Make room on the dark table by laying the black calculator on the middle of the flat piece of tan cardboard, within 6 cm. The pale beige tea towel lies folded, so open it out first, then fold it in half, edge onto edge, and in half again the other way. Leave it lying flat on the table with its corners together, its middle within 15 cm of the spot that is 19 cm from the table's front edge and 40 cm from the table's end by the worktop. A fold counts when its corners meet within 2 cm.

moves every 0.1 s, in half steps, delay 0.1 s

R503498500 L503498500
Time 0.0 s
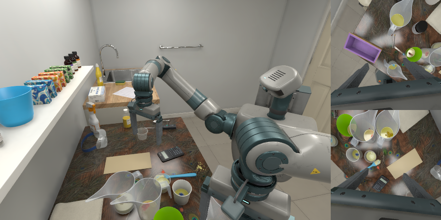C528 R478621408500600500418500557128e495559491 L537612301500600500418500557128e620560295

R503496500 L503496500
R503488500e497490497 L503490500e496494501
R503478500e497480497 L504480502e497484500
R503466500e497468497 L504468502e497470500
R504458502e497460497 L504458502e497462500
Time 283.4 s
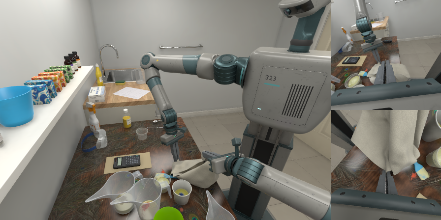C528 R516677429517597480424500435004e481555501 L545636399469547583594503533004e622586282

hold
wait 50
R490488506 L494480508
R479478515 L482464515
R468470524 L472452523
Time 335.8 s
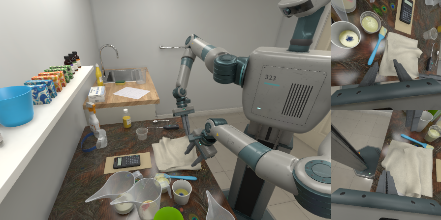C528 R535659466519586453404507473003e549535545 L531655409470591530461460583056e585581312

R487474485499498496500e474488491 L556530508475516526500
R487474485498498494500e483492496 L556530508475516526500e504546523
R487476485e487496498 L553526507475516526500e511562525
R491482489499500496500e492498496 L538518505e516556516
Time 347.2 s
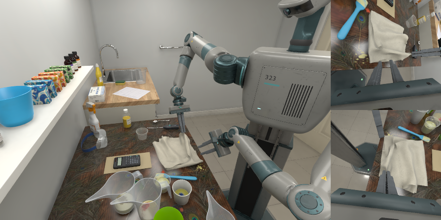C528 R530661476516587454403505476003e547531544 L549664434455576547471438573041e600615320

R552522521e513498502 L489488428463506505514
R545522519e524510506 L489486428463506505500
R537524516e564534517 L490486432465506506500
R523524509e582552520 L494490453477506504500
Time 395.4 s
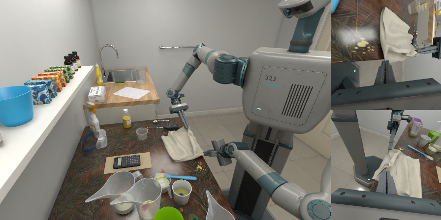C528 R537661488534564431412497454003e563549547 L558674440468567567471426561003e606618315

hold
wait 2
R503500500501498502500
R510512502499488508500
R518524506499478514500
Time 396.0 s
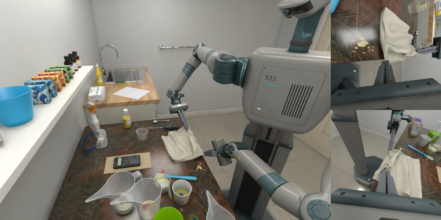C528 R537661488534564432412497453003e562549547 L558674440468567567471426561003e606618315

R522534508499476514500
R519536507499482511500
R516538507
R514534507e496526498
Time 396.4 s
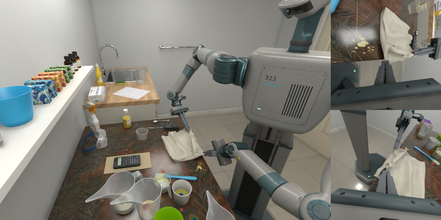C528 R540666489537566435418490443003e562553547 L558674440468567567471426561003e606618315

R511524504
hold
hold
R500498500
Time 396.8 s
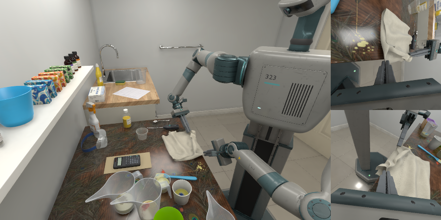C528 R541671490538567436419489442003e562556547 L558674440468567567471426561003e607617315

hold
hold
hold
R502498499500500500506
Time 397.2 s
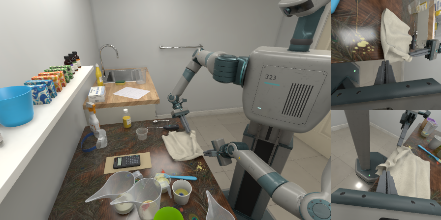C528 R541671490538567436419489442003e562556547 L558674440468567567471426561003e607617315

R499498498500500500511
R497498497
R496498498500500500506
R496498498
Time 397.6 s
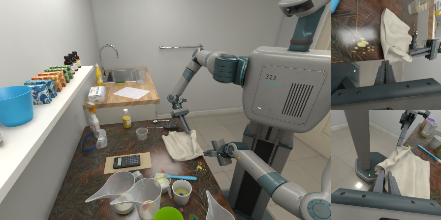C528 R541671490538567436419490442020e562556547 L558674440468567567471426561003e607617315

R496498501
R492496512
R489492525501500502503
R487486537
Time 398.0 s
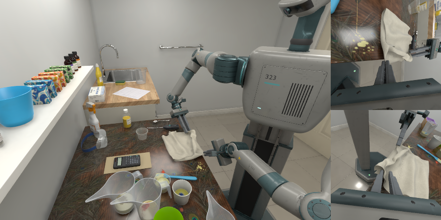C528 R539671490538567436419490442020e561556547 L558674440468567567471426561003e607617315

R489480543500500500507
R487474547
R490472547
R494478534
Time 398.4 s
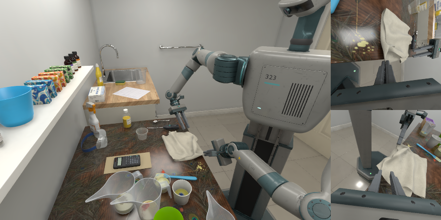C528 R537668499538567436419490442030e562555547 L558674440468567567471426561003e607617315

R499488517
hold
hold
hold
hold
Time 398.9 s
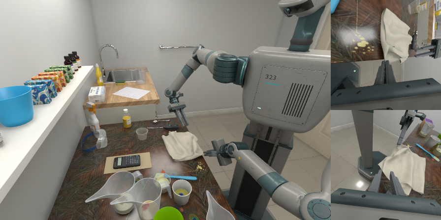C528 R536666502538567436419490442030e562553547 L558674440468567567471426561003e607617315

R496484483505486503517
R489470468510472505533e440452493
R483458455512460505500e412440488
R481460453514456504507
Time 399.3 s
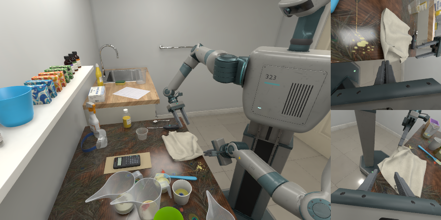C528 R535663499542570442426490434063e559550547 L558674441468567567471426561003e607617315

R483468452512456505500
R487478453511456507500
R491492455508458509500
R493500454505458509500
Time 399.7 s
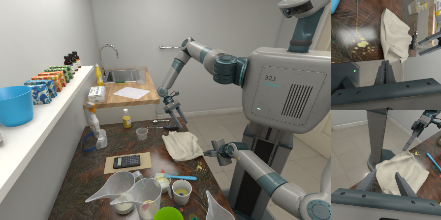C528 R531658491553575461446494416070e542540544 L558674440468567567471426561003e606618315

R493506454505456509500
R494510455505456509500
R493512454505456509500
R494512455504456507500
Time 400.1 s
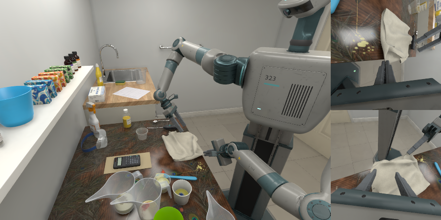C528 R530659483557579478470495405070e528539539 L558674440468567567471426561003e607618315

R493512454505456509500
R493512454505456509500
R492514457505456509500
R491514458505458509500
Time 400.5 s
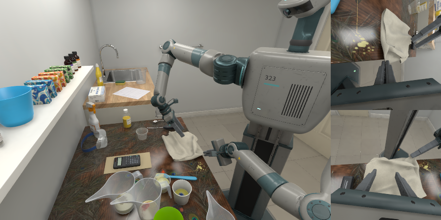C528 R528662475557582496497497400070e512542531 L558674440468567567471426561003e607618315

R493518464504462507500
R494522471504468507500
R497530481501480504500e441520445
R500536487500490503500e450514453
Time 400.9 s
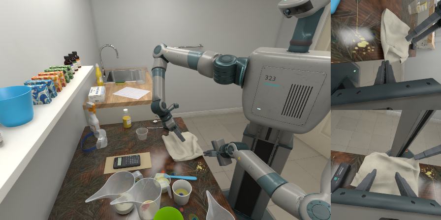C528 R526666469552585510519500402070e498546521 L558674440468567567471426561003e607618315

R500542494e457512455
R503542497e462514458
R503530500e474510469
R503514500 L504498499
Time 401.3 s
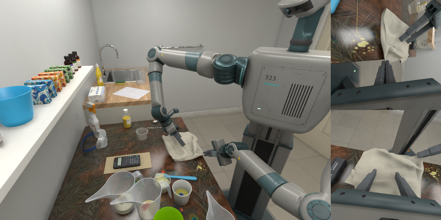C528 R526673467552585511522500402070e490548513 L558674440468567567471426561003e607618315

R511502501500506500500 L506498495
R524498501500512500500 L511498488
R533498501500518500500 L513498484
R534498500500520500500 L513498481
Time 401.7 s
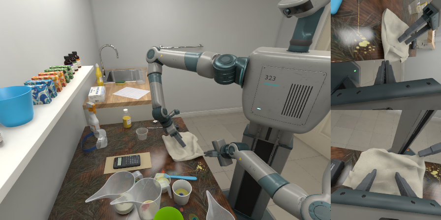C528 R528674467552585510519500402070e488549511 L559674439468567567471426561003e607618315

R533498501500520500500e505490503 L511498483
R533498501500518500500e501488502 L511500483e504488483
R533498501500518500500e501488502 L513500484
R531498500498518501500e500490497 L513498484
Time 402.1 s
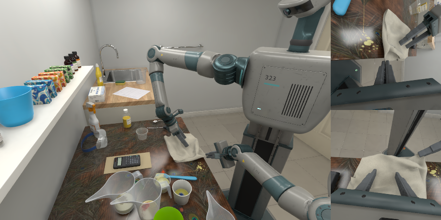C528 R534674468553585503506500400070e489547512 L561674436468567567471426561003e609617312

R524498501e499490498 L509498489
Re501496502
R506498500500502500500
hold
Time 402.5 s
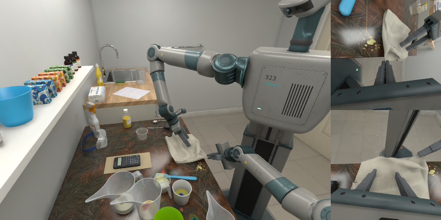C528 R537674468553585499499499400070e490545512 L562673434468567567471426561003e610616310

hold
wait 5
R503502500
R503506500
R503508500
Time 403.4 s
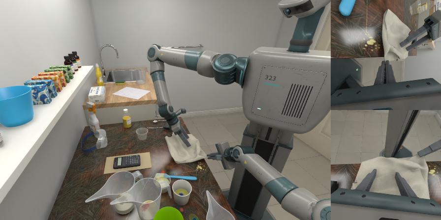C528 R537674468553585499499500400070e490546513 L562674434468567567471426561003e610616310

R501508502
hold
R504502502
R510502505501506502500
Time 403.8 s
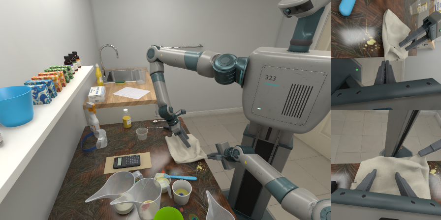C528 R537675468553585499499499400070e489546512 L562674434468567567471426561003e610616310

R518502509501512502500 L504500499
R524502513501518502500e502492499 L506500500
R530500517503520500500e497486497
R528500518503520500500e495486494 L507498502
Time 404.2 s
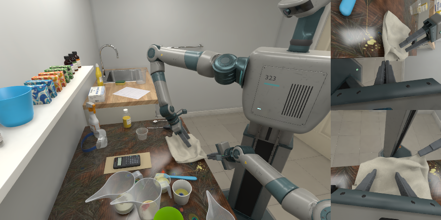C528 R539675468553585496493499400070e490545512 L562674434468567567471426561003e611616310

R527500516502518499500 L506498500
R519502510500512500500
hold
R505500503
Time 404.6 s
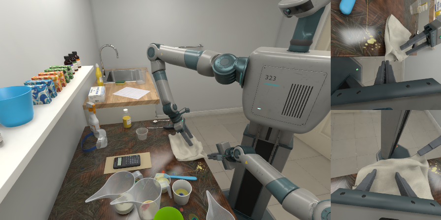C528 R543675471552585490483499402070e490543512 L563674434468567567471426561003e611616310

hold
hold
hold
hold
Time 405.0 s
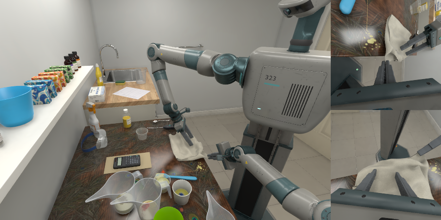C528 R543675471552585489482499402070e490543512 L563674434468567567471426561003e611616310

hold
hold
hold
R492502496503498500500 L492500496
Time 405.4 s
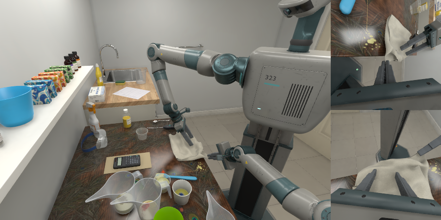C528 R543675471552585490482499402070e490543512 L563674434468567567471426561003e611616310

R478502490503496500500 L482498491
R466502484503494500500 L473498489
R460502481500492500500 L471498488
R458502481500492500500 L471498488
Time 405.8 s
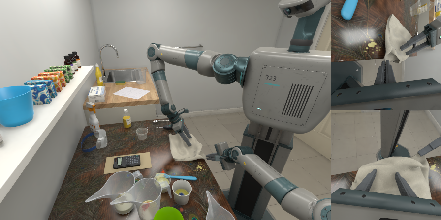C528 R540675469553585492485500401070e489543512 L559674433468567567471426561003e610614309

R459502479501492502500 L470498486
R460502481501494502500 L471498488
R460502481501494502500 L471498488
R460502481501494502500 L471498488
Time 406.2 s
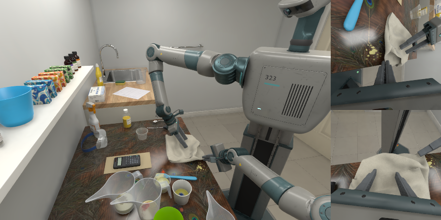C528 R532675466553585494489500401070e488544511 L554674431468567567471426561003e606611308

R460502481501494502500 L471498488
R460502481501492502500 L471498488e473468499
R460502481 L470498486e473468499
R459502479501492502500 L471498488
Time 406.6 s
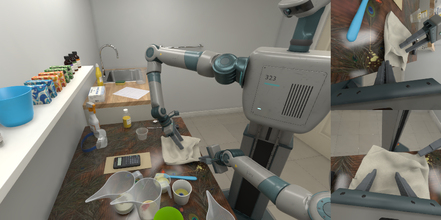C528 R527675463553585496493500400070e487545510 L549674429468567567471426561003e603606308

R460502481501494502500 L471500488
R459502479501492502500 L471498488
R462502483501494502500 L474498488
R473502486 L482498491
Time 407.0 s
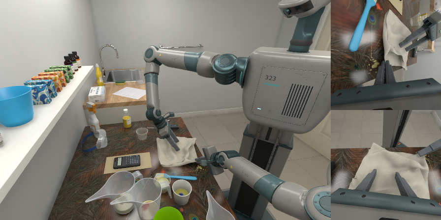C528 R520675460553585498497500400070e486547508 L544674426468567567471426561003e599602308

R486498496
R497480503 L499498498
R499458508
R503446516500504500500
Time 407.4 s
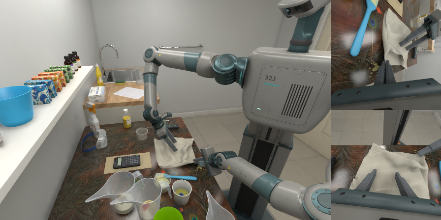C528 R516674458553585499499500400070e485548507 L541674425468567567471426561003e597600308

R505448525496512498494e543462545
R508458535493524495500
R508470543489536493496
R510478549489542493500
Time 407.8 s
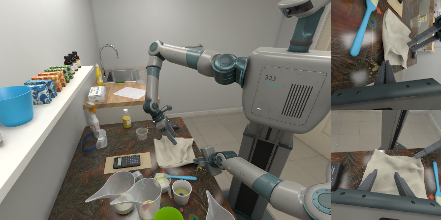C528 R516666463554584493490498400059e492541515 L541673425468567567471426561003e597599308

R511480553488544492495
R511480553489544491500
R508480553488544492495
R508482553488544492500
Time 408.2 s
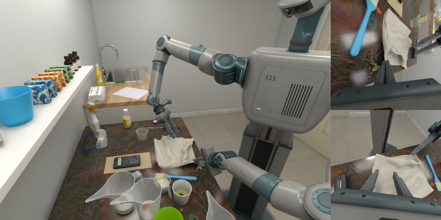C528 R517663471554581475468493406054e503534524 L541673425468567567471426561003e597599308

R508482556488544492496e591504559
R507480555488544492500e605518563
R507480555489544491495e625534567
R507480555489544491500e639548566
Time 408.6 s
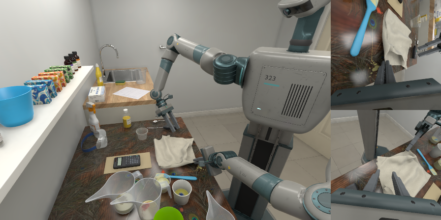C528 R518659481547575454441488420040e519534534 L541673425468567567471426561003e597599308

R508482550489542491500e628546552
R507488536492530494500e580530530
hold
R501498504
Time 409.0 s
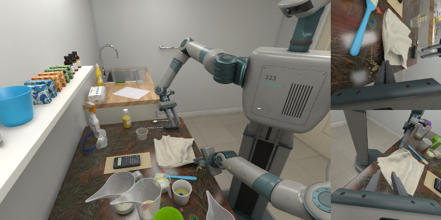C528 R519657490539570440424487437040e541540543 L541673425468567567471426561003e597599308

hold
hold
hold
hold
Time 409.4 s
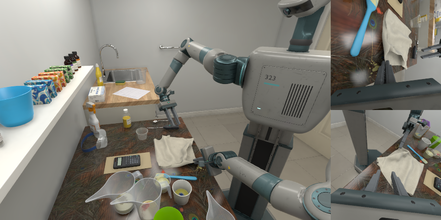C528 R519657490539570439423488437040e541541544 L541674425468567567471426561003e597599308

L504498502
R503498500 L504498502
hold
L504500502
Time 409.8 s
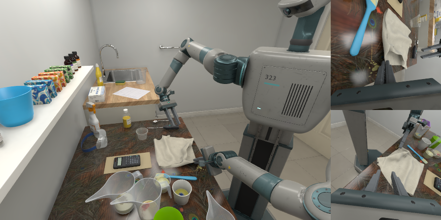C528 R519657490539570439423488437040e541541544 L541673425468567567471426561003e597599308

hold
hold
L503498500
R502502496503508500500
R501510489510520499500
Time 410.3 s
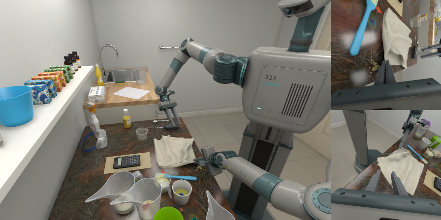C528 R519657490539570439423488437040e541541544 L541674426468567567471426561003e598600308

R503518482516534500504
R503522479521540500500
R503524479521542500506
R502522480521542500500
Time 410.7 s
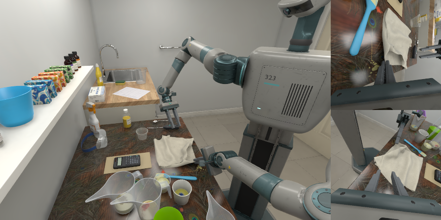C528 R519660487529574440414493449040e544539544 L541674426468567567471426561003e598600308

R502524480518542500508e493478495
R503522482521542500500
R503522482521542500500
R503522482521542500500
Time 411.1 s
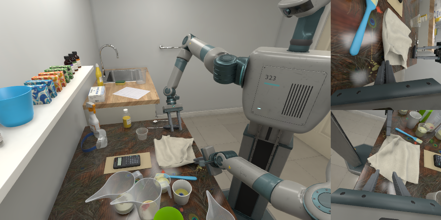C528 R519664484515581444404498472048e543534543 L541674426468567567471426561003e597600308

R503524482521542500503
R504524483520540499500
R504524486517534499500
R502526493513524500500
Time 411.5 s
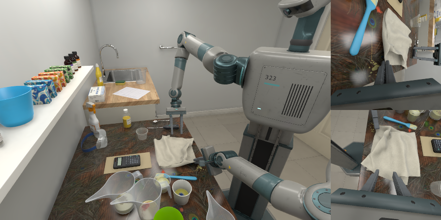C528 R519668481503587452400500494051e534530540 L541674426468567567471426561003e597600308

R498526501511516501500e437512475
R492526515513508502500e407506455
R495522510507504505500e371504431
R504516492497500500500e364512419
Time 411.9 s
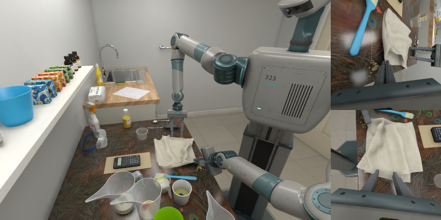C528 R519673480496592460400500509051e523531535 L542673426468567567471426561003e597600308

R512512480e392520431
R511512485493500498500e426526450
R507510496e453522466
hold
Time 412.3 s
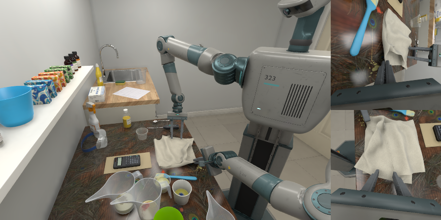C528 R519676479496591459400500509051e503534523 L541674425468567567471426561003e598600308

R501506502500500500493
R496506501e487506490
R491506502501500502490e484508487
R487506503501500502490e481508484
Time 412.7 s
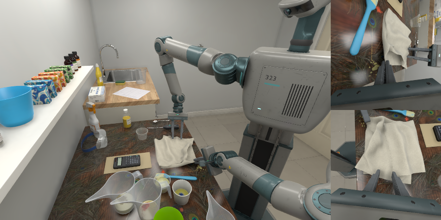C528 R519676479496591458400500509044e500534521 L542674425468567567471426561003e598600308

R487506503501500502490e481506484
R487506503e481506484
R486506502501500502490e483504486
R484506503e481504484
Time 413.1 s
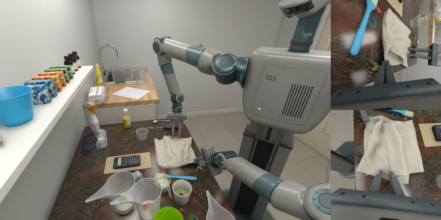C528 R518676479497591458400500509027e498534519 L542674425468567567471426561003e597600308

R484506503501500502492e486508486
R484506503e487508488
R486506502501500502495e487508488
R484506503501500502495e487508488
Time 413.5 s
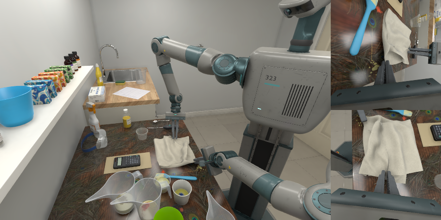C528 R516676479497591458400501509009e495534517 L542674426468567567471426561003e597600308

Re488506489
hold
hold
hold
